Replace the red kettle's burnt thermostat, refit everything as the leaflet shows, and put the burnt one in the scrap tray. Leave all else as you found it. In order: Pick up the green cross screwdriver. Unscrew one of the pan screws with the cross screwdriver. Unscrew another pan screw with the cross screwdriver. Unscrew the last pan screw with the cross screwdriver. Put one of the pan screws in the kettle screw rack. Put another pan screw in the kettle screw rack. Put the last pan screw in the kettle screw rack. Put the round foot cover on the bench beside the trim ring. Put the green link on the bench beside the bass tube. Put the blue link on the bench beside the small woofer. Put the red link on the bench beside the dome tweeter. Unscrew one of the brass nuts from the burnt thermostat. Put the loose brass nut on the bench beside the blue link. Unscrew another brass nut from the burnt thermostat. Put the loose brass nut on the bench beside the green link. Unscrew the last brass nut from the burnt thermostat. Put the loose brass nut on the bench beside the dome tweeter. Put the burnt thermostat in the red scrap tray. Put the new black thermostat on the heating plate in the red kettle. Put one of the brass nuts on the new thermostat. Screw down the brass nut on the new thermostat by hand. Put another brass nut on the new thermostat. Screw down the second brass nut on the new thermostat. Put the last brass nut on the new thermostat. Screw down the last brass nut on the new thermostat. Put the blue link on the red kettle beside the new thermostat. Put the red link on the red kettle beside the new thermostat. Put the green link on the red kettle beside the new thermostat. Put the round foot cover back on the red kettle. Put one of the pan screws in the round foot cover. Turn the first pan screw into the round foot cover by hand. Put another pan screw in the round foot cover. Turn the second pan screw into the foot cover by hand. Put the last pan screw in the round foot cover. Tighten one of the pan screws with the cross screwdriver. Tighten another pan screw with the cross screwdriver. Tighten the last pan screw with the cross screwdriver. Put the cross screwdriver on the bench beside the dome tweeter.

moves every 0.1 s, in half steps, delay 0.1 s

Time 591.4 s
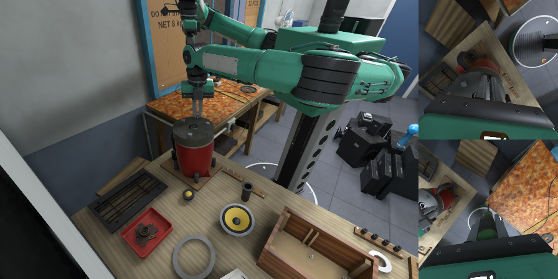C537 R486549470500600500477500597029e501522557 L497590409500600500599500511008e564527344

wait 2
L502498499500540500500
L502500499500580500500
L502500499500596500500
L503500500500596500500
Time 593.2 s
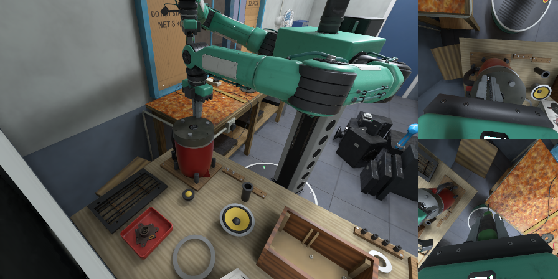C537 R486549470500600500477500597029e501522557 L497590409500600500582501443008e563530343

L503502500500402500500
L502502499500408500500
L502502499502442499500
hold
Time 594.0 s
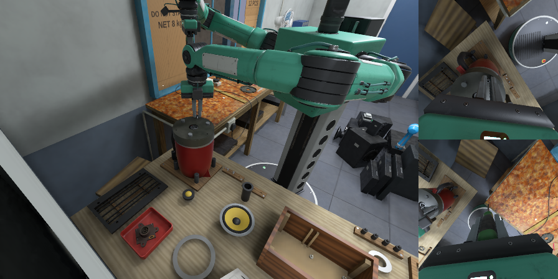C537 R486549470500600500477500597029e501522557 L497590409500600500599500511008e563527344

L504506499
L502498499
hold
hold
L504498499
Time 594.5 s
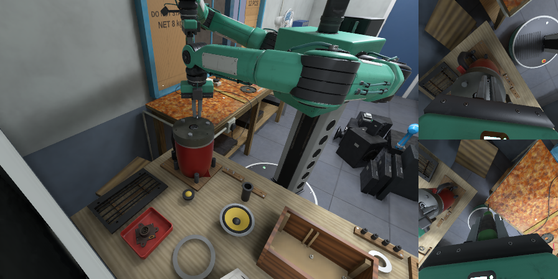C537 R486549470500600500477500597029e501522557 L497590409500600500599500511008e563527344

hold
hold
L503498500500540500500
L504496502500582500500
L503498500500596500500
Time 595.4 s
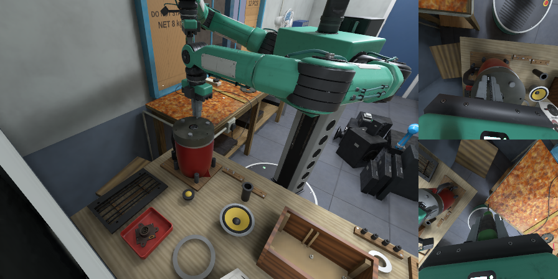C537 R486549470500600500477500597029e501522557 L497590409500600500561500420008e563531343

L505498496498596501500
L506498498498596501500
L504498499500596500500
L504498502502596499500
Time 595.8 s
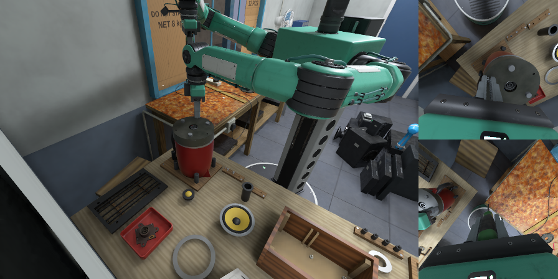C537 R486549470500600500477500597029e501522557 L497590409500600500492500400008e563533343

L504498502500582500500
L502500503500516500500
L501500502501444502500
L499500498501410502500
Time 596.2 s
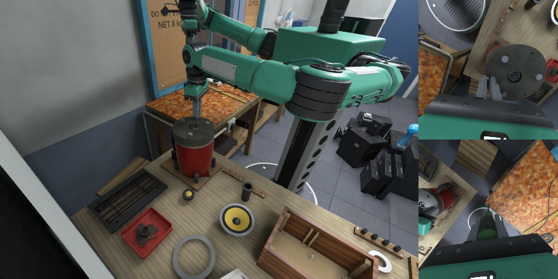C537 R486549470500600500477500597029e501522557 L497590410500600500479500402008e563534343

L499498496500404500500e500488503
L501498494500404500500
L503500495500404500500
L505498493500404500500
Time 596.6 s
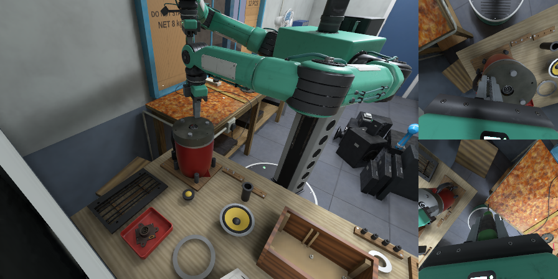C537 R486549470500600500477500597029e501522557 L497590409500600500550500413008e563532343

L506498495500404500500
L507498499500402500500
L507498502500404500500
L502498503499406498500
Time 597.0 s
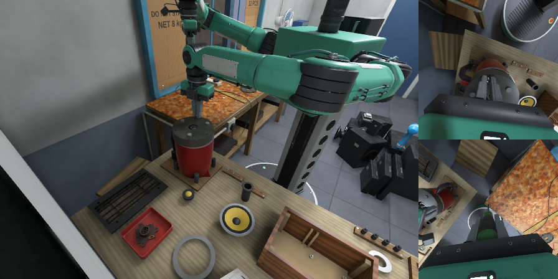C537 R486549470500600500477500597029e501522557 L497590409500600500595500468008e564530343

L500498500499410498500
L499498498500444500500
L502498499501480502500
hold
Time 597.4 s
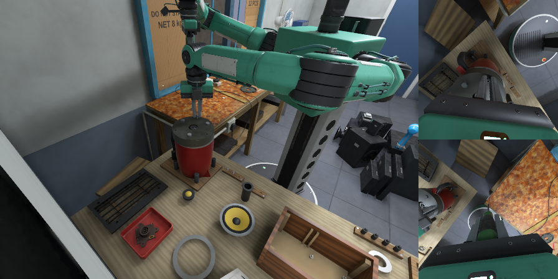C537 R486549470500600500477500597029e501522557 L497590409500600500599500511008e563528343

hold
hold
L503500500
L503502500
L503504500
L503498500
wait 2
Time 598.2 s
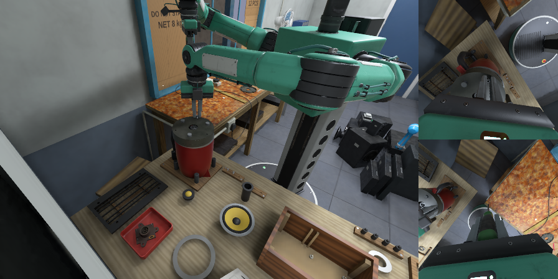C537 R486549470500600500477500597029e501522557 L497590409500600500599500511008e563528343

L503498498
hold
hold
L504482499
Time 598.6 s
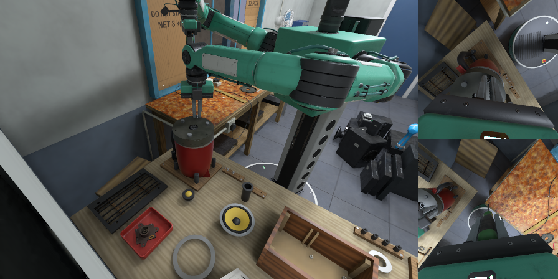C537 R486549470500600500477500597029e501522557 L497590409500600500599500511008e563528343

L504466499
L504470499
L504484499
L502500499
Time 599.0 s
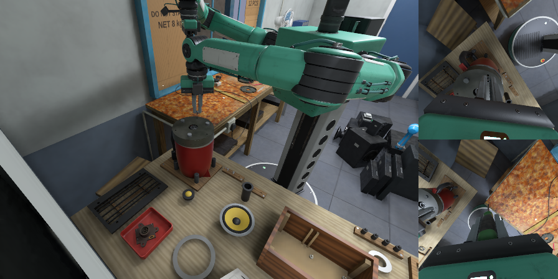C537 R486549470500600500477500597029e501522557 L497585409500600500599500511008e564526343

L502508499
L503508500
hold
hold
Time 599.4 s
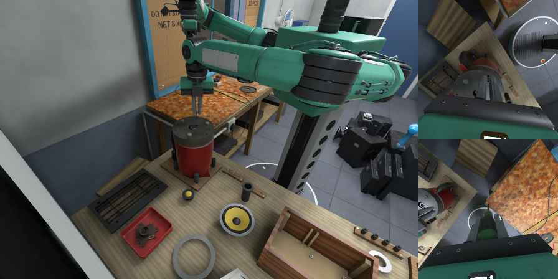C537 R486549470500600500477500597029e501522557 L497586409500600500599500511008e564527343

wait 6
L503500498
L502502496
L502506496
L502508496
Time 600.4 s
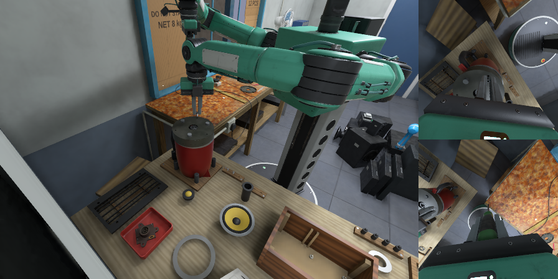C537 R486549470500600500477500597029e501522557 L497587408500600500599500511008e564527343

L503508498
L502506499
L503506500
L503508500
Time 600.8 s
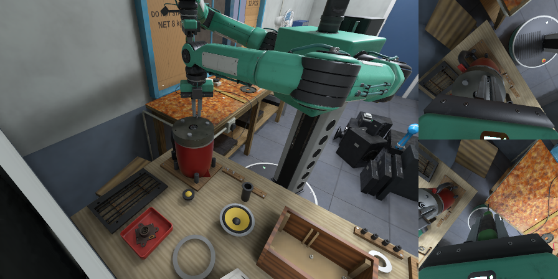C537 R486549470500600500477500597029e501522557 L497589408500600500599500511008e564528343

L503498500
hold
L502498499
hold
hold
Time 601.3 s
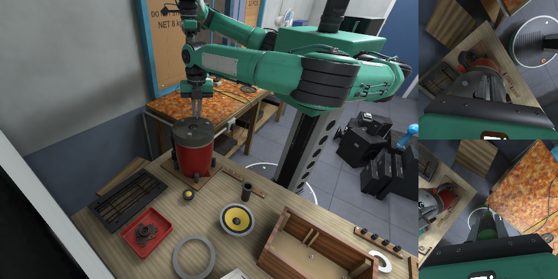C537 R486550470500600500477500597029e501522557 L497589408500600500599500511008e564528343

hold
L504498499500506500500
L504500499500540500500
L502500499500576500500
L502500499498594501500
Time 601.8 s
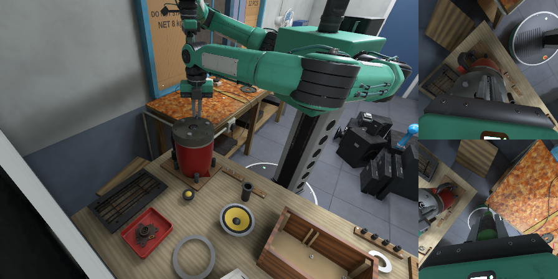C537 R486549470500600500477500597029e501522557 L497589408500600500600500490008e563529343

L503500500498598501500
L503500500500596500500
L501500502500596500500
L500500500500596500500
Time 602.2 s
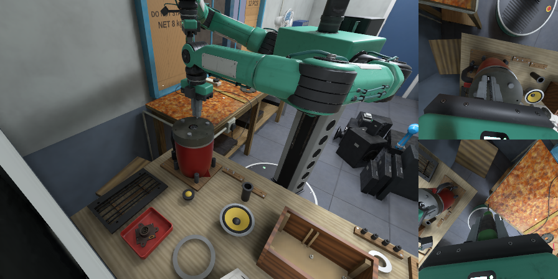C537 R486549470500600500477500597029e501522557 L497589408500600500568500426008e563532343

L500500500500590500500
L500500500500556500500
L502500499501512502500
L503500498501462502500
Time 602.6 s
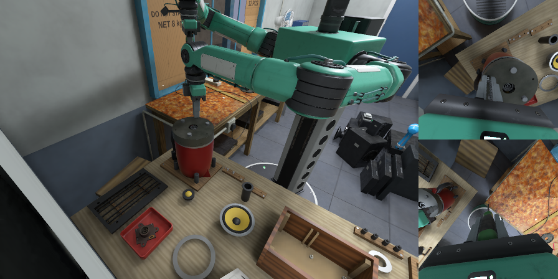C537 R486549470500600500477500597029e501522557 L496589408500600500522499402008e563533343

L505500496500422500500
L507500499500406500500
L507500499500402500500
L506500501500402500500
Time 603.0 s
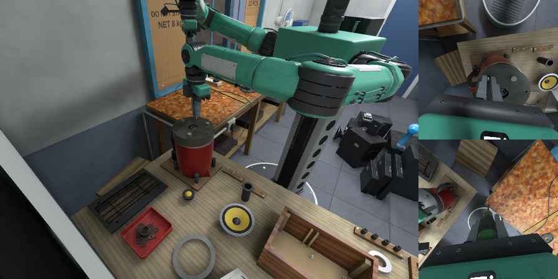C537 R486549470500600500477500597029e501522557 L496589408500600500571500429008e563532343

L503500500500402500500e499484506
L504500499500404500500
L503500498500410500500
L503500498500444500500
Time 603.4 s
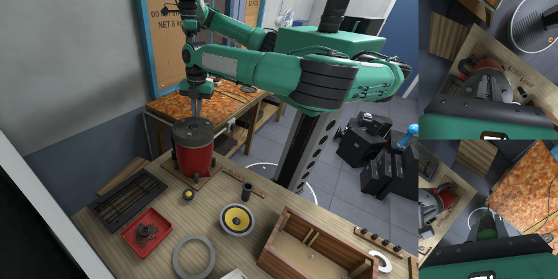C537 R486549470500600500477500597029e501522557 L497589408500600500600500495008e563528343

hold
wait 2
L503502498
L503506498
L502510499
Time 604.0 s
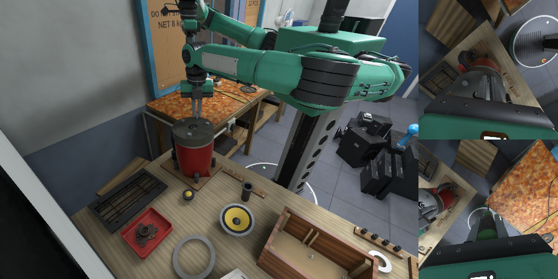C537 R486549470500600500477500597029e501522557 L497589408500600500599500511008e563528343

L502498499500500500500
hold
hold
L504498499
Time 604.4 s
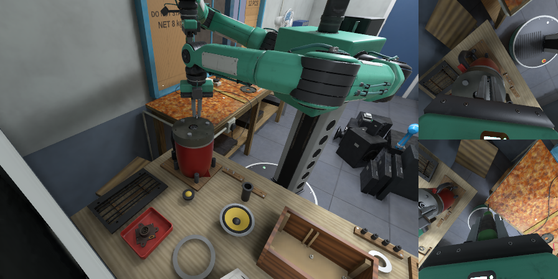C537 R485550470500600500477500597029e501522557 L496589408500600500599500512008e563528343

hold
hold
L503496500500542500500
L503496500500582500500
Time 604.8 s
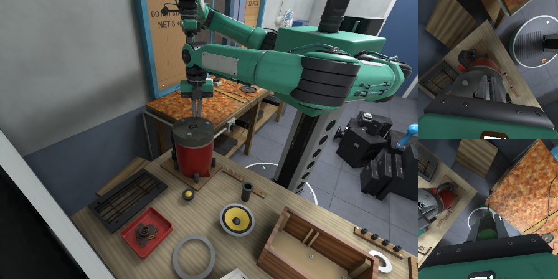C537 R486549470500600500477500597029e501522557 L497589408500600500600500507008e563528343

L501496502500596500500
L500498500500594500500
L500498500500594500500
L502498499500596500500
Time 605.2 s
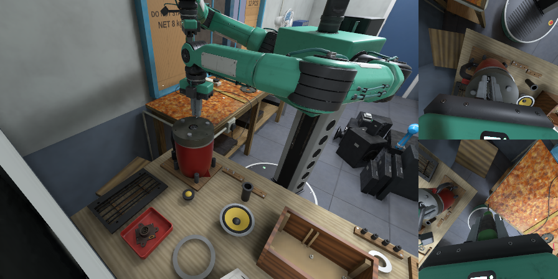C537 R486549470500600500477500597029e501522557 L496589408500600500580500440008e563531343

L502498496500596500500
L505498496501596502500
L506498501501596502500
L507498502500596500500
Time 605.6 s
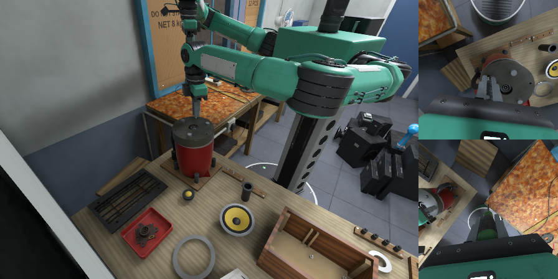C537 R486549470500600500477500597029e501522557 L496589408500600500519500402008e563533343

L505498503500596500500
L504498505500582500500
L502498503500514500500
L498498501500442500500
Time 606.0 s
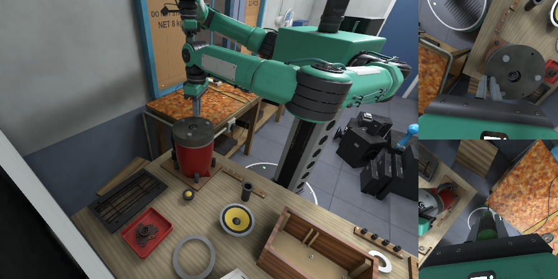C537 R486549470500600500477500597029e501522557 L497589409500600500459500409008e562535343

L498498497500410500500
L499498496500404500500
L502498493498404501500e501486502
L507500492498404501500
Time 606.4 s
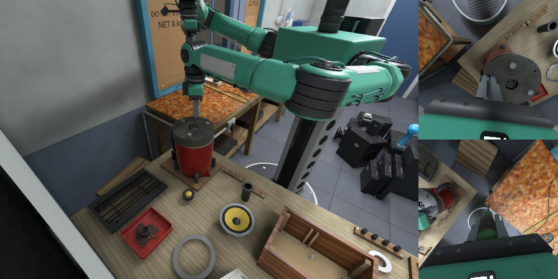C537 R486549470500600500477500597029e501522557 L496589409500600500524500403008e563532343

L509498495500404500500
L509498498500404500500
L508498501500404500500
L507498502500404500500
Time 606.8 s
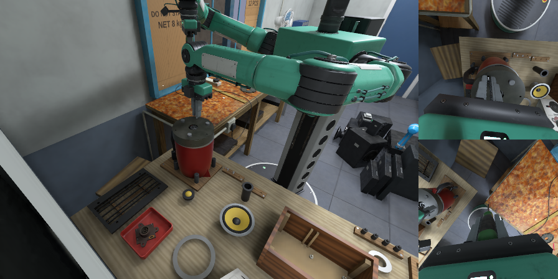C537 R486549470500600500477500597029e501522557 L497589408500600500583500444008e563530343

L503498500500404500500
L500500497500410500500
L500500497501444502500
hold
